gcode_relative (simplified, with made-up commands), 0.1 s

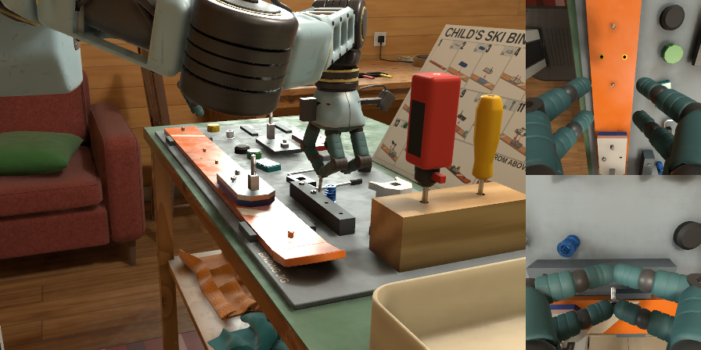R 454 -247 883, 1 0 -100, 0 -100 0, 0, tips 19 -6 108, 19 6 108, -19 8 109, -19 -8 108. L 355 59 943, 0 0 -100, 100 0 0, 40, tips 19 28 131, 19 -28 131, -19 -28 131, -19 28 131. Base. Camera 89 -955 1140, 32 90 -30, 94 -34 0

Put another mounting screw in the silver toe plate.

T1 G91 G1 X-12.8 Y23.6 Z3.7
